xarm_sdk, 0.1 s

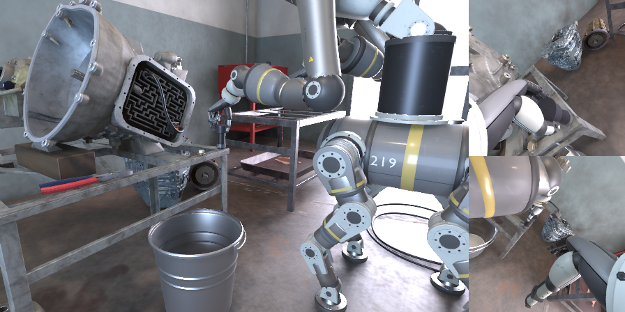R 361 53 620, 0 0 -100, 100 0 0, 81, tips 13 -10 103, 18 89 104, 3 90 105, -11 90 102, -24 88 86. L 583 160 522, 0 0 -100, -100 0 0, 33, tips 13 -14 104, 20 -60 105, 5 -60 105, -8 -34 53, -18 -33 48. Camera -34 955 675, 56 -79 -24, -82 -58 0
right.set_servo_cartesian([360.8, 53.0, 620.0, 180.0, 0.2, 90.0])
right.set_gripper_position(850)
right.move_thumb(12.5, -10.4, 103.3)
right.move_index(17.8, 89.0, 104.3)
right.move_middle(3.3, 89.6, 105.3)
right.move_ring(-10.6, 89.9, 102.2)
right.move_little(-23.7, 87.8, 85.8)
left.set_servo_cartesian([582.9, 160.2, 522.0, 179.8, -0.2, -90.0])
left.set_gripper_position(351)
left.move_thumb(12.8, -14.0, 104.5)
left.move_index(20.1, -60.0, 105.5)
left.move_middle(5.4, -59.8, 105.3)
left.move_ring(-8.3, -33.7, 52.6)
left.move_little(-17.6, -32.8, 47.9)

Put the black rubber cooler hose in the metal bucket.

left.set_servo_cartesian([582.9, 160.1, 522.2, 179.8, -0.2, -90.0])
left.set_gripper_position(194)
left.move_thumb(13.9, -32.1, 100.9)
left.move_index(19.0, -49.1, 102.6)
left.move_middle(5.3, -48.9, 102.3)
left.move_ring(-8.3, -33.7, 50.6)
left.move_little(-17.2, -32.9, 46.0)
